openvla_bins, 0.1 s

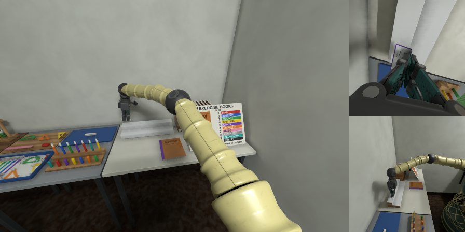R -373 19 958, -15 87 47, 16 49 -85, 0. Base. Head -29 28. Camera 606, 0 -88 -47

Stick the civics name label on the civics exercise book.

128 128 128 128 128 128 0 128 128 128 128 128
